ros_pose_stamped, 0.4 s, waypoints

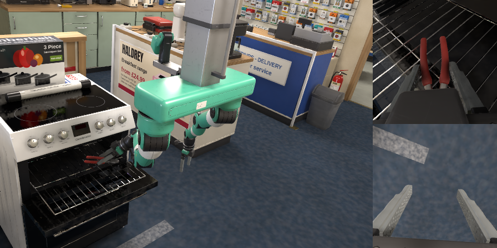R 352 -423 470, 1 -1 -100, 24 -97 1, 80. L 495 95 646, 52 56 -65, 73 -68 1, 51. Base. Camera -709 872 1623, 58 -68 -45, -71 -69 13
right_pose: {position: {x: 0.3518, y: -0.4235, z: 0.4697}, orientation: {x: 0.993, y: 0.121, z: 0.006, w: 0.005}}
right_gripper: {position: 0.0800}
left_pose: {position: {x: 0.4947, y: 0.0955, z: 0.6459}, orientation: {x: -0.831, y: -0.365, z: -0.386, w: 0.165}}
left_gripper: {position: 0.0506}
base: {forward: 0.0000, left: 0.0000, turn_left: 0.000}

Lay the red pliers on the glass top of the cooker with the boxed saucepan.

right_pose: {position: {x: 0.3513, y: -0.4235, z: 0.4695}, orientation: {x: 0.993, y: 0.121, z: 0.007, w: 0.005}}
left_pose: {position: {x: 0.3783, y: 0.0684, z: 0.6881}, orientation: {x: -0.829, y: -0.364, z: -0.389, w: 0.170}}
left_gripper: {position: 0.0406}
base: {forward: -0.0001, left: 0.0000, turn_left: 0.000}
